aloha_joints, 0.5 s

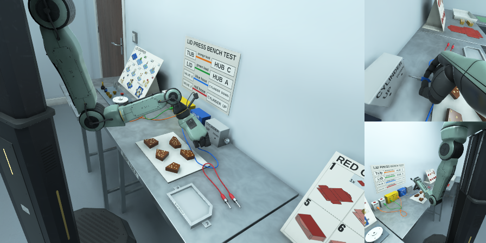R joints 51 6 106 -21 -80 77, 388 -467 39, 43 -13 -89, -51 -85 -12, 1, tips 22 40 128, 25 66 130, 8 54 76, -14 52 68. Torso joints 691. Base. Camera -461 -766 641, 79 38 -49, 48 -88 8
[0.896, 0.112, 1.848, -0.370, -1.402, 1.352, 0.01, 0.022, 0.040, 0.128, 0.025, 0.066, 0.130, 0.008, 0.054, 0.076, -0.014, 0.052, 0.068, 0.691, 0.000, 0.000, 0.000]

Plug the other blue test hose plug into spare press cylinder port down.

[0.881, 0.122, 1.814, -0.384, -1.395, 1.384, 0.00, 0.023, 0.045, 0.126, 0.026, 0.062, 0.129, 0.008, 0.054, 0.077, -0.014, 0.051, 0.068, 0.691, 0.000, 0.000, 0.000]
